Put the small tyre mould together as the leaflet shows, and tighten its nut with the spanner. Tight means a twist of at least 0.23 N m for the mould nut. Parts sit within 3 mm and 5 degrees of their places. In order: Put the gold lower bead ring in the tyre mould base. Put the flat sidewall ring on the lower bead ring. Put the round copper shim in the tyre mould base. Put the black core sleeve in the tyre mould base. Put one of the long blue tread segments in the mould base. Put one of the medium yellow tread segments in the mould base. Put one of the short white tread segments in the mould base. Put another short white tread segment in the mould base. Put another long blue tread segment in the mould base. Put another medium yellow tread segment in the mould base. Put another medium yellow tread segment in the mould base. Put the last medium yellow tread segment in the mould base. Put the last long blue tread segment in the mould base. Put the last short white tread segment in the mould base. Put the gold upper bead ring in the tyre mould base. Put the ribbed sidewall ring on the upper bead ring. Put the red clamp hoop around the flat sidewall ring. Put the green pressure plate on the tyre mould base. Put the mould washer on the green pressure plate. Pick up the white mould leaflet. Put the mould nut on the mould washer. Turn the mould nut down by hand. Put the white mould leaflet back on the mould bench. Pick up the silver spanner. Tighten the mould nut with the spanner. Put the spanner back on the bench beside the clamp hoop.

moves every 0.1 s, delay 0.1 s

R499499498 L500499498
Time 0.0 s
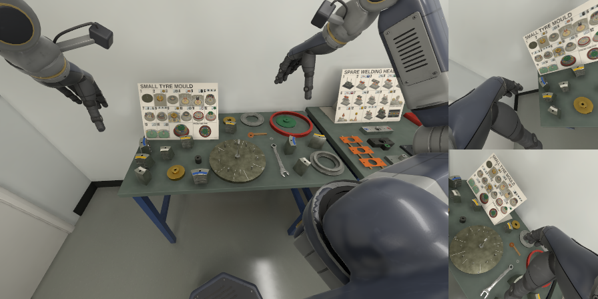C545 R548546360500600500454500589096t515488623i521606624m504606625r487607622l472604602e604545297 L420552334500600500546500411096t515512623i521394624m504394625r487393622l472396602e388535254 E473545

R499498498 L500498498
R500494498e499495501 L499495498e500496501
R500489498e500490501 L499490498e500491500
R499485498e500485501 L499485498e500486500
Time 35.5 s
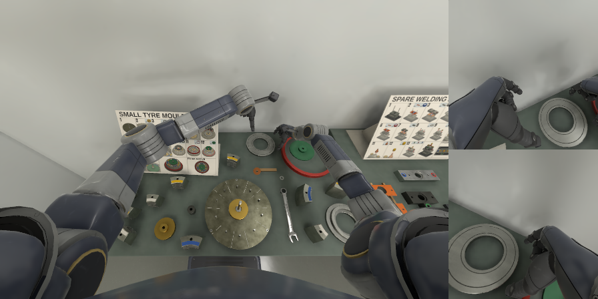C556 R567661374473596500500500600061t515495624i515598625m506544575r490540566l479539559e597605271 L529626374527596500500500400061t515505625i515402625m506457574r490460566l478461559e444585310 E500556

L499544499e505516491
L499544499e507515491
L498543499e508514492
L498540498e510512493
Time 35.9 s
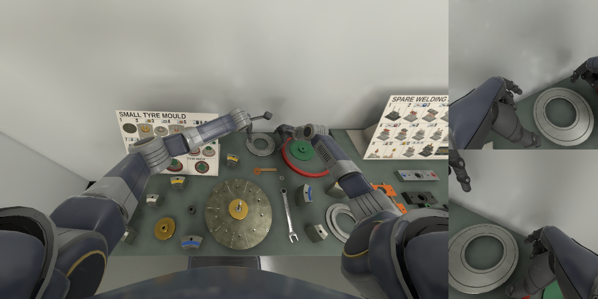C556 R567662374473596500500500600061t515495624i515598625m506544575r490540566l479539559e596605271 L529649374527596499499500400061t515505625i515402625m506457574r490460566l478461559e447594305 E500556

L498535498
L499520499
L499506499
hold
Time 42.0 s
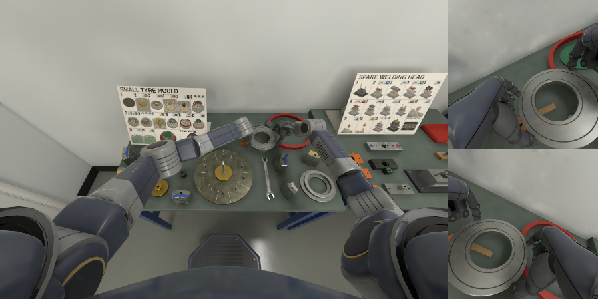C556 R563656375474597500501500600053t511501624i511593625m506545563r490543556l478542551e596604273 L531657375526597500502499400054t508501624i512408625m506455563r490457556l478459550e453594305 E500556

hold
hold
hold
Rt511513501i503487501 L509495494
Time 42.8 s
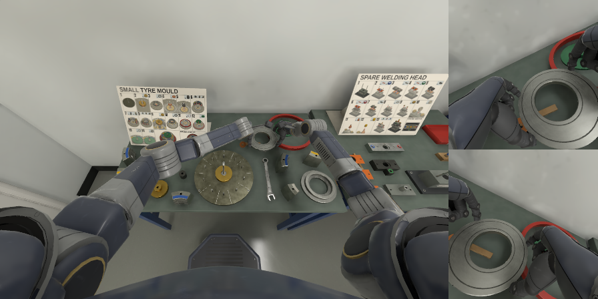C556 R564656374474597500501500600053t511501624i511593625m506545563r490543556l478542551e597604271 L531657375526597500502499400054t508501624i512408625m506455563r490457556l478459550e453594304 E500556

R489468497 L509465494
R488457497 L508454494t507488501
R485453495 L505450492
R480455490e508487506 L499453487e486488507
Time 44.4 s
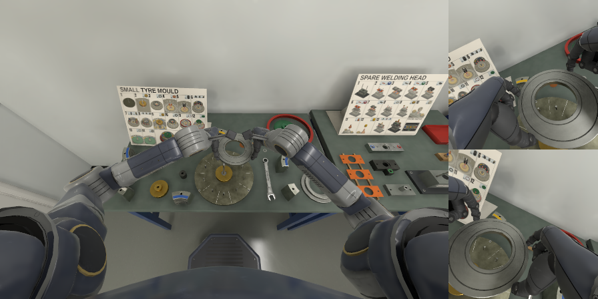C556 R523628337474597502503499600052t507502624i511594625m506545563r490543556l478542551e595609267 L491628337526596501502501400054t508500624i511407625m506455563r490457556l478459550e408601286 E500556

R467519473e485513493 L484520473
R477528482e490511486 L494528482
R485535490e494509483 L503534489
R489539494e497507483 L507538493
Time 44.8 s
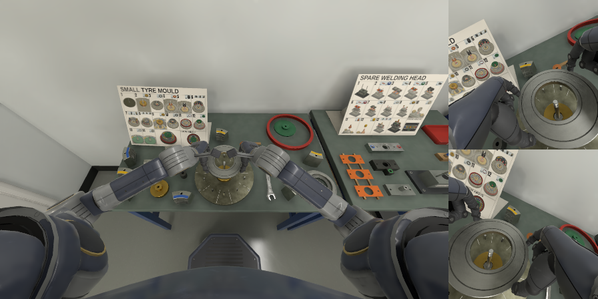C556 R514638329474597501504499600052t507502624i511594625m506545563r490543556l478542551e590615263 L482639330526597501501501400054t508500624i512407625m506455563r490457556l478459550e400606270 E500556

R491539496e498505486 L509538495
R492533496e498503490 L509532495
R491524496500498502500e498502494 L509524495
R491512496e498502498 L509513495
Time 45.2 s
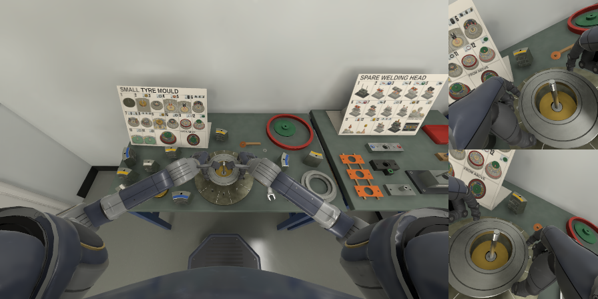C556 R514656329474597501504500600052t507502624i511594625m506545563r490543556l478542551e590617255 L482656329526597501501500400054t509500624i512407625m506455563r490457556l478459550e400610262 E500556

R491503496
hold
hold
R492503495499498502500 L510503495499503498500
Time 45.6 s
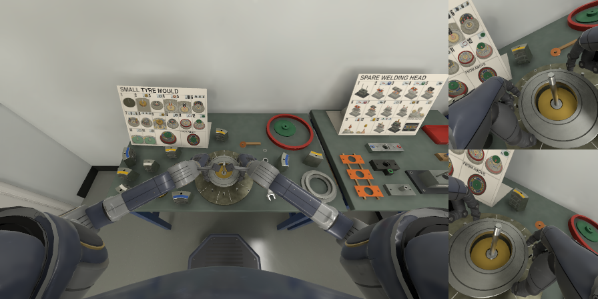C556 R514657329475597501504500600052t507502624i511594625m506545563r490543556l478542551e590617255 L482657329526597501501500400054t509500624i512407625m506455563r490457556l478459550e400610262 E500556

R493508494 L510508493498503497500
R492509495 L510509494
R492509496 L510509495
R491509496 L510509495
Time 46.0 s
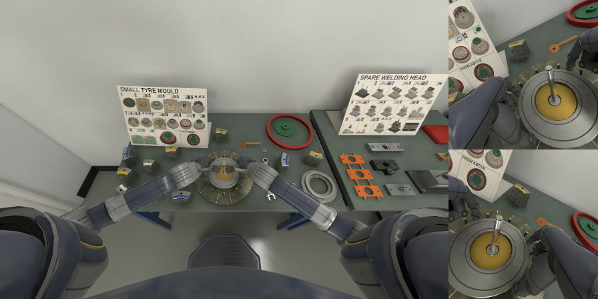C556 R514661328475597500504501600052t507502624i511594625m506545563r490543556l478542551e590617254 L482662328526596499501499400054t509500624i512407625m506455563r490457556l478459550e400611262 E500556

R491508496 L509508495
R491504496 L509504495
hold
Lt505490501
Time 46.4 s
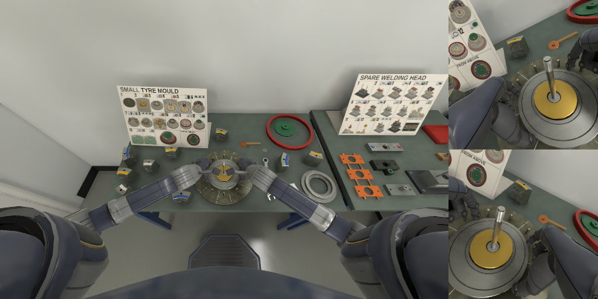C556 R514665328474597500504501600052t507502624i511594625m506545563r490543556l478542551e589617253 L482665328527596499501499400053t509499624i512407625m506455563r490457556l478459550e401612261 E500556

L510499496
hold
R492499497t506509501i503490501 L508499496t504492501i503510501
R498499497t502503501i501497501 L503499496t501497501i501503501
R504498496500498502500t500499500i500501500 L497498496t500501500i500499500
R507492497t499497500i500502500 L493491496t500503500i500498500
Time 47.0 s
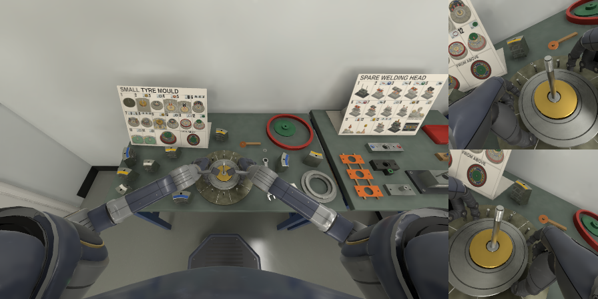C556 R515664327473596499502501600052t508503624i511595625m506545563r490543556l478542551e591616253 L481664328528596499499499400053t509499624i511406625m506455563r490457556l478459550e400611260 E500556

R508485498t499495500i500503500 L492483497500501500500t500505500i500497500
R506478500t502491500i501507500m500499503r500499502l500499501 L492477499500501501500t502508500i501492500m500501503r500501502l500501502
R504473504500499498500t505493500i502505500m500499507r500497504l501497503 L489474501500501502500t504506500i502494500m500500506r500501504l500502505
R502469516500498495500t506496500i503502500m500498507r500498506l501498505e498494527 L475475505500502504500t505503500i503498500m500500506r500503505l500501504
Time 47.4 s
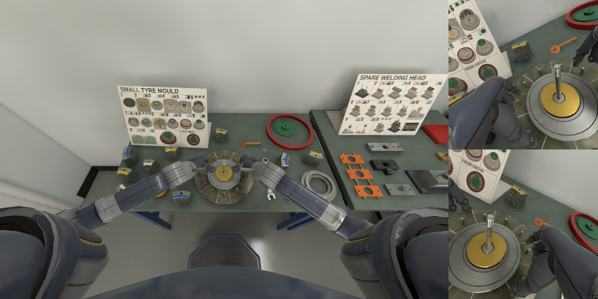C556 R517655328474597499501501600064t510494624i512602624m506544567r490541558l478540552e594614255 L477655328527596498498499400066t511507624i512398625m506456566r490458558l478460553e395606261 E500556

R501466527500498493500i502499501m500500506r500500504l500499503e495490542 L459478507500503505500m500500506r500501506l501501506e471466501
R500463535500498491500t503499500m500500504r500500503l500500502e494483553 L450478509501504506500t502500500m500501505e467459496
R499461538501497490500r500500502l500500502e493474558 L447477509501504506500r500499503e469457491
R499460539501497489500i501501500m500500502r500500502l501500502e492468556 L447477508501504506500t501500500m500500502r500500502l500500502e473455489
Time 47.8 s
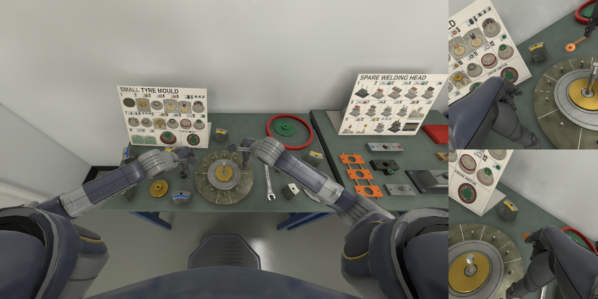C556 R518641341485599498499501600065t514492624i514601625m506543573r490541563l478539556e592610270 L459647331519598498494499400063t514508624i515403626m506457573r490459564l479461558e385594260 E500556

R500461538502497489500r500500502l501500502e489466549 L448477508501504506500l500500501
R501470532502498492500r500500502l501500502e490472535 L448477509501504506500r500501501
R501481524501499495500e492480523 L447477509501503506500
R501491513 L448477508501503507500r500500501
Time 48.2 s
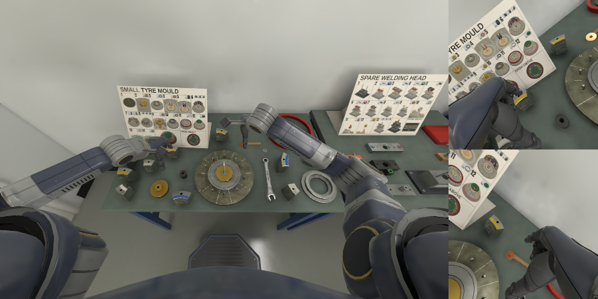C556 R519627356499600499495500600065t515492624i515602625m506543574r490541565l479539559e588596291 L435637335510600499488500401063t515508624i515403626m506457574r490460565l479461559e375574254 E500556

L451478508501504506500
L460486507501503505500
L472495504501502504500
L486500502
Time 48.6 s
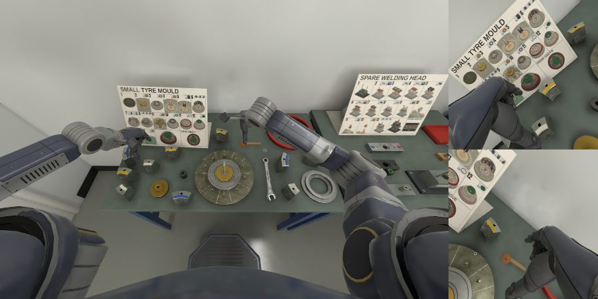C556 R519626359500600500495500600065t515492624i515602625m506543574r490541566l479539559e587594294 L414629340501600500483500402063t515508624i515403626m506457574r490460566l479461559e371557248 E500556

hold
L501500499
hold
hold
hold
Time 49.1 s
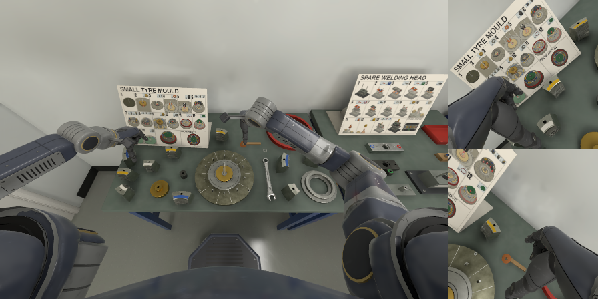C556 R519626359500600500495500600065t515492624i515602625m506543574r490541566l479539559e587594294 L413630340500600500482500402063t515508624i515403626m506457574r490460566l479461559e371557247 E500556

R502500499 L502499498
R503500499 L503500498
R503500499 L503500499
hold
hold
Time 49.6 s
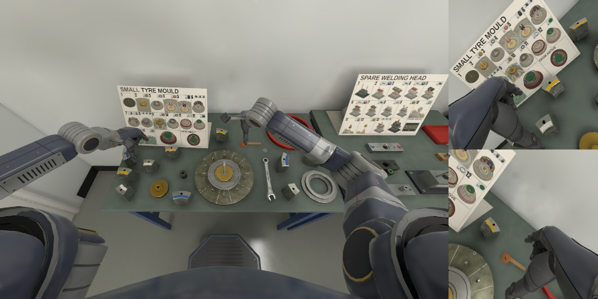C556 R520626359500600500495500600065t515492624i515602625m506543574r490541566l479539559e588594293 L413630340500600500482500402063t515508624i515403626m506457574r490460566l479461559e371558247 E500556

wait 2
Ri500501500
Rt501498499i500502499
Rt501496499i500503499
Rt500496499i500504498
hold
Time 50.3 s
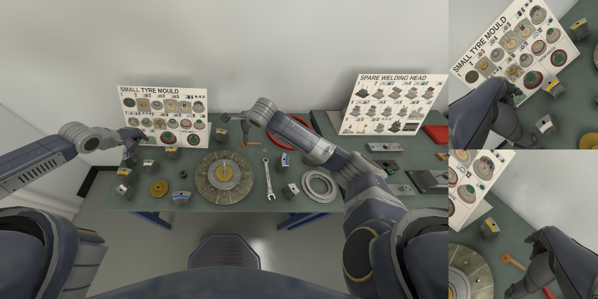C556 R520626359500600500495500600069t515489623i515602625m506543574r490541566l479539559e588594293 L413630340500600500482500402063t515508624i515403626m506457574r490460566l479461559e371558247 E500556

hold
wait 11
R502513504501489500500t500511501i500495500
R504527510501478500500t500516501i500489500
R505536514501471500500t500514498
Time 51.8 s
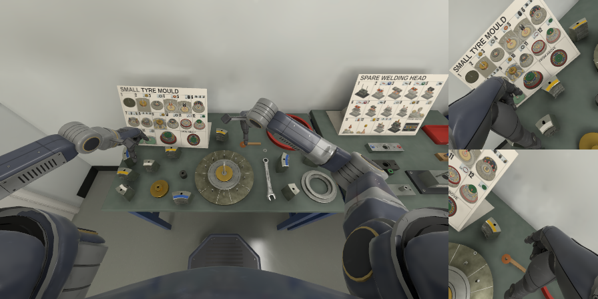C556 R520628360500600500488500599065t515491624i515599626m506543574r490541566l479539559e589595292 L413630340500600500482500402063t515508624i515403626m506457574r490460566l479461559e371557248 E500556

R505539515502468501500t500511492i500495497e509500492
R505538515502469502500t501512485i500492487e506496498
R506535515502470502500t501510486i501489483e500493506
R505532513502471501500t500505492i501492486e493496509
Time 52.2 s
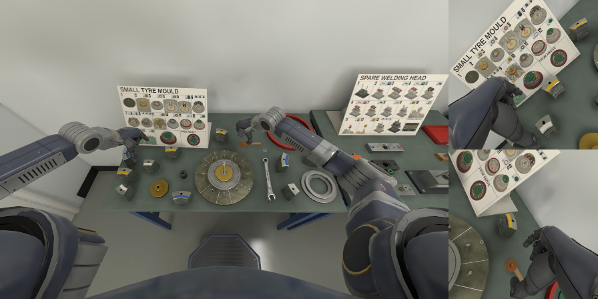C556 R521645367500600501445499584039t516511616i515585622m506543574r490541566l479539559e592595289 L413630340500600500482500402063t515508624i515403626m506457574r490460566l479461559e371558248 E500556

R505527512502473501500t499502496
R503525510502477502500
R502526508502485502500t500501499
R502524505501493501500
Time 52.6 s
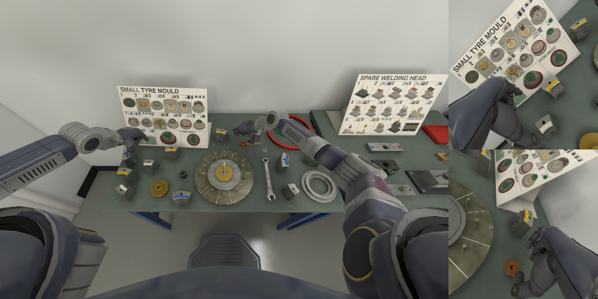C556 R523658372497600503417496555029t515516607i516577608m506543574r490541566l479539559e587595293 L413630340500600500482500402063t515508624i515403626m506457574r490460566l479461559e371558247 E500556

R502513502
hold
hold
hold
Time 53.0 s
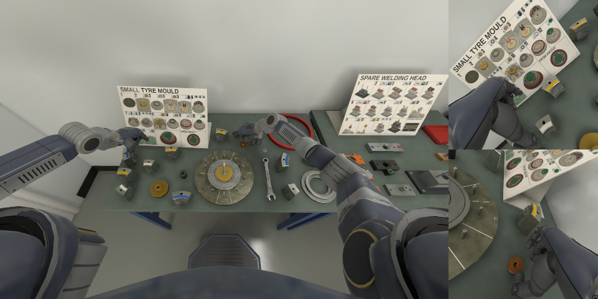C556 R523665374496600503413495550029t516517607i516577608m506543574r490541566l479539559e582598294 L413630339500600500482500402063t515508624i515403626m506457574r490460566l479461559e371558247 E500556

hold
R501499500
R500498500
R500498500500499500500
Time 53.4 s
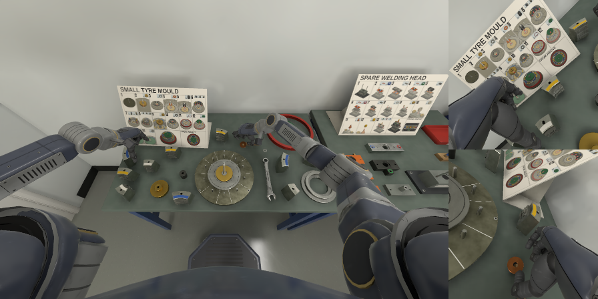C556 R523665374496600503413495550029t516517607i516577608m506543574r490541566l479539559e582598294 L413630340500600500482500402063t515508624i515403626m506457574r490460566l479461559e371558247 E500556

hold
hold
R503508497501500501500
R504516496502500503500
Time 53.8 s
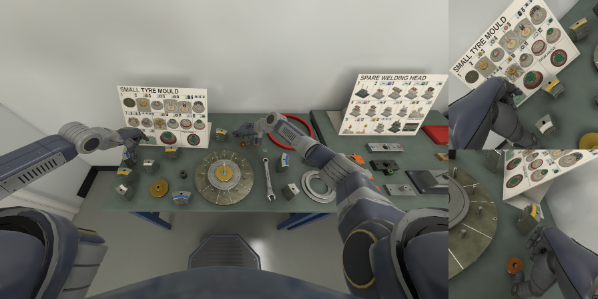C556 R523665374496600503413495549029t516517607i516577608m506543574r490541566l479539559e581597294 L413630340500600500482500402063t515508624i515403626m506457574r490460566l479461559e371558247 E500556

R504515497
R502511498
R500508499
R500506499
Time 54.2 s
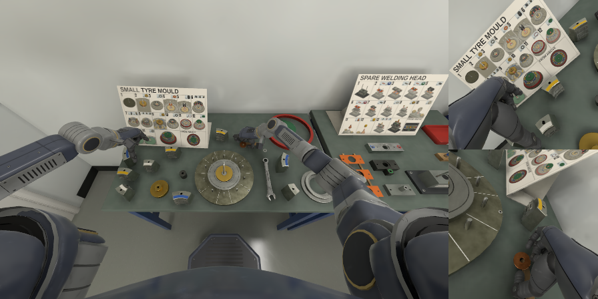C556 R524672374493600505413492549029t516517607i516577608m506543574r490541566l479539559e580601292 L413630340500600500482500402063t515508624i515403626m506457574r490460566l479461559e371558247 E500556

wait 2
R501499499
hold
Rt501504500i500496500
Rt501505500i500495500
Rt501505500i501495500
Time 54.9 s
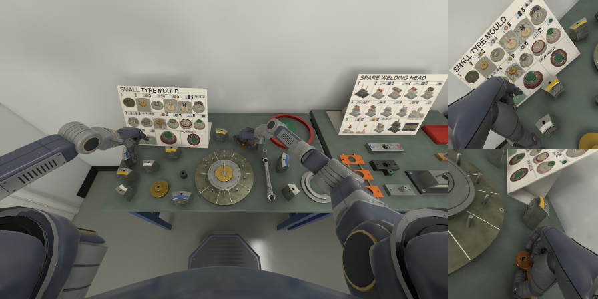C556 R524673374494600505413492549027t516518607i516576608m506543574r490541566l479539559e579602292 L413630340500600500482500402063t515508624i515403626m506457574r490460566l479461559e371558247 E500556

Ri501495500
Ri501495500
Rt500501500i500495500
Rt500503500i500495500
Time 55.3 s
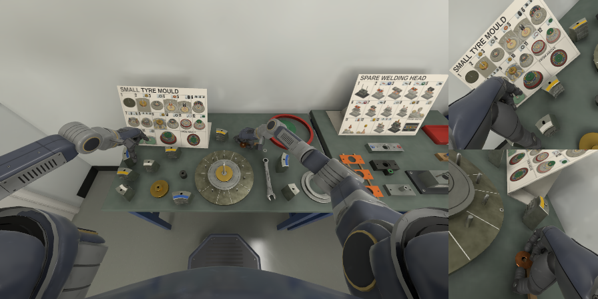C556 R524673374494600505413492549019t517523607i517569608m506543574r490541566l479539559e579601292 L413630340500600500482500402063t515508624i515403626m506457574r490460566l479461559e371558247 E500556

Rt500499499i500499499
Rt500502499i501497498m500500499r500500499
Rt500504498i501495497m500500497r500500497l500500498
Rt500505499l501500497
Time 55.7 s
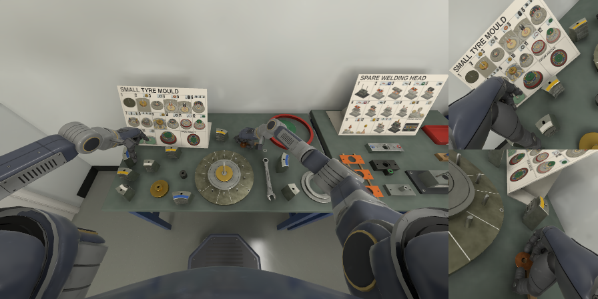C556 R524673374494600505413492549017t517523606i517568608m506543574r490541565l479539559e579601293 L413630340500600500482500402063t515508624i515403626m506457574r490460566l479461559e371558247 E500556

Rt500505499i501493498m500500497r500500497
Rm500500497r500500497l501501497
Rt500505498m500500497
Rm500500497r500500497l500500498
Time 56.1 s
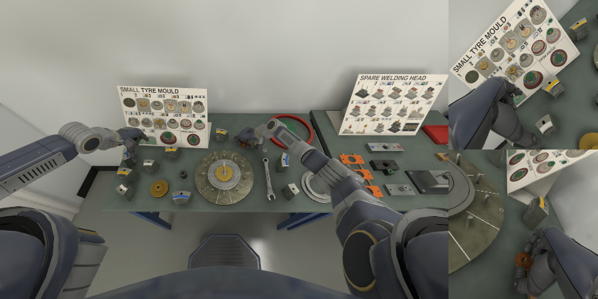C556 R524673374494600505413492549017t517524607i517568608m506543570r490541562l479539556e579601293 L413630340500600500482500402063t515508624i515403626m506457574r490460566l479461559e371558247 E500556

Rm500500497l500500498
R501496499m500500497r500501497l500500498
R501491499e505495503
R500488499t500504498m500501497r500501498l500501499
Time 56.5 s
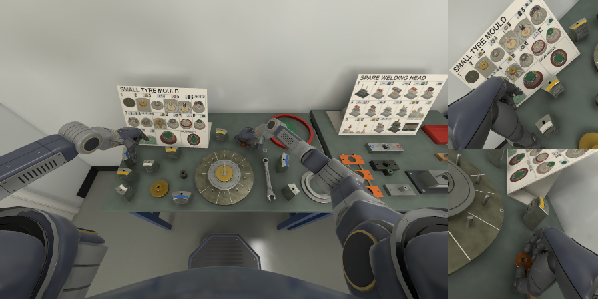C556 R524672374494600505413492549017t517524607i517568608m506544566r490541559l479540553e579601292 L413630340500600500482500402063t515508624i515403626m506457574r490460566l479461559e371558247 E500556

R501485498t500503499i501495498m500501499r500501499
R501477498
R500470499m500500502r500500501l500500501
R501467499
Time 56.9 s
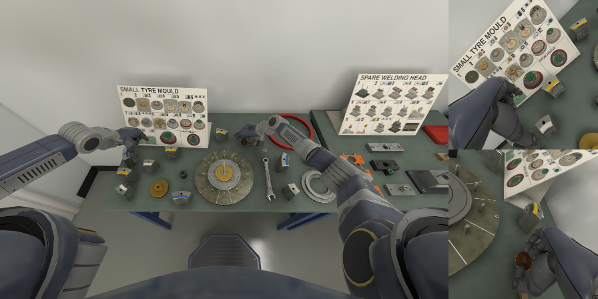C556 R524665374494600505413492549017t517524607i517568608m506544564r490542557l478541552e583599292 L413630340500600500482500402063t515508624i515403626m506457574r490460566l479461559e371557247 E500556

R501466499e511485504
R500466498e511484505
R499467496e509486504
R494470488498499501500e509489502
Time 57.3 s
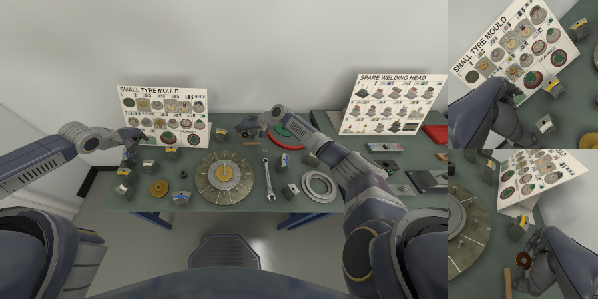C556 R524650374494600505413492549017t517524607i518568608m506544566r490542558l478540553e589593293 L413630340500600500482500402063t515508624i515403626m506457574r490460566l479461559e371558247 E500556

R489474479495499502500
R481483465492500502500
R475491454489500503500
R472495449488500504500e504504493
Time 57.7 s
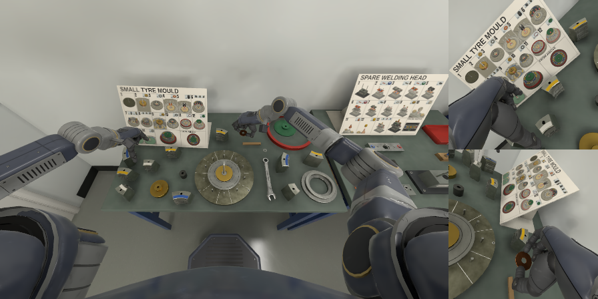C556 R519639364492600498413494549017t517524607i518568608m506544566r490542558l478540553e593589292 L413630340500600500482500402063t515508624i515403626m506457574r490460566l479461559e371557247 E500556

R471495449488500504500e503503494
R471495449488500504500e501506495
R473497450489500503500e499508496
R478501459491499503500e497508496
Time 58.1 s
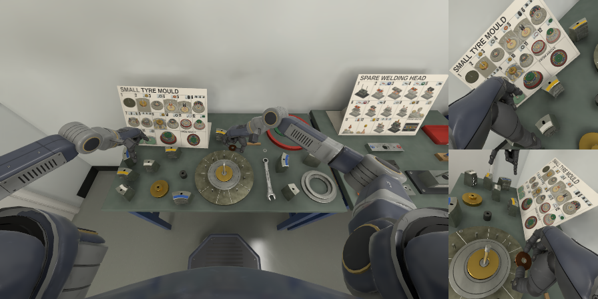C556 R505637341486597480413498550017t517524607i518568608m506544566r490542558l478540553e595592289 L413630340500600500482500402063t515508624i515403626m506457574r490460566l479461559e371558248 E500556

R484505471493499502500
R492504485
R498502495499500501500
hold
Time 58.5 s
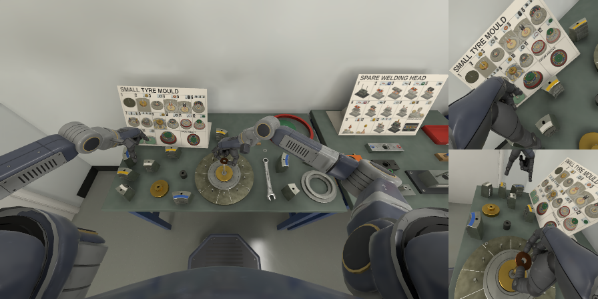C556 R498638328484594470413500550017t517524607i518568608m506544566r490542558l478540553e594595288 L413630340500600500482500402063t515508624i515403626m506457574r490460566l479461559e371558248 E500556

hold
R502500499
R502501498
R501502498
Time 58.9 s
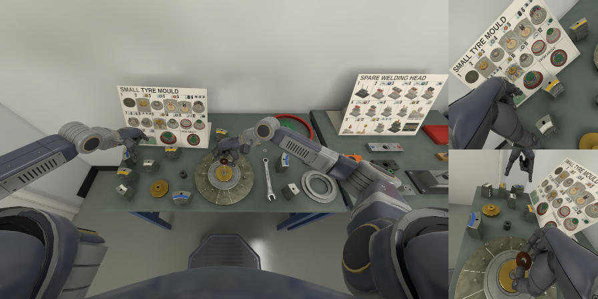C556 R498639328483594470413500550017t517524607i518568608m506544566r490542558l478540553e594595287 L413630340500600500482500402063t515508624i515403626m506457574r490460566l479461559e371558248 E500556

R501503499
R501504499
R501504499
hold
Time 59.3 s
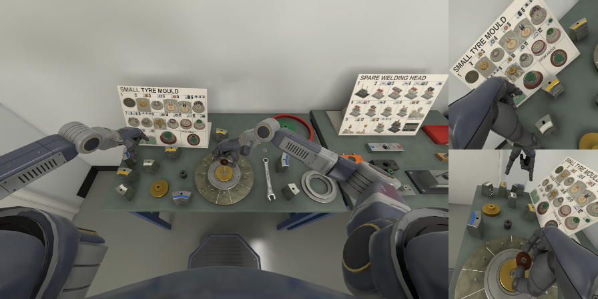C556 R498640328483594470413500550017t517524607i518568608m506544566r490542558l478540553e594596287 L413630340500600500482500402063t515508624i515403626m506457574r490460566l479461559e371558248 E500556

hold
hold
R501510499
R501521499
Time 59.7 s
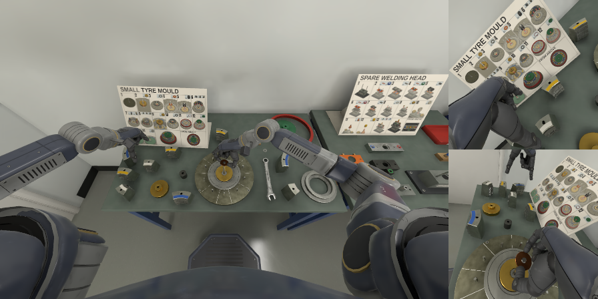C556 R498641328483594470413500550017t517524607i518568608m506544566r490542558l478540553e594596287 L413630340500600500482500402063t515508624i515403626m506457574r490460566l479461559e371558248 E500556

R501524499
R501523498e496507496
R501523498e496506497
R501524499
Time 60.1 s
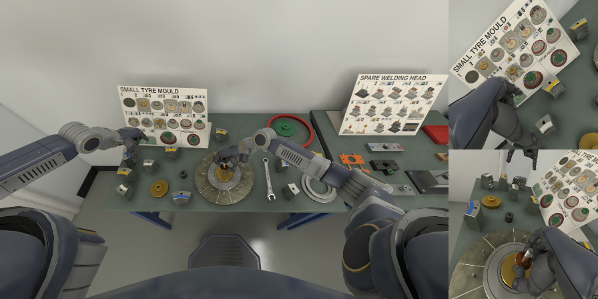C556 R498652328483594470413500550017t517524607i518568608m506544566r490542558l478540553e592600284 L413630340500600500482500402063t515508624i515403626m506457574r490460566l479461559e371558248 E500556

R501524499
R501522499
R501517499
R501511499
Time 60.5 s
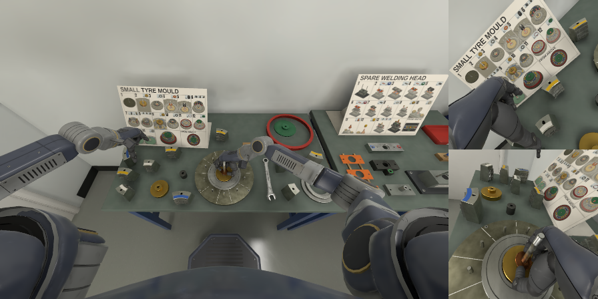C556 R498663328483594470413500550017t517524607i518568608m506544566r490542558l478540553e589604282 L413630340500600500482500402063t515508624i515403626m506457574r490460566l479461559e371558248 E500556

R501505499
hold
R501500499
hold
Rt500502499i500496499
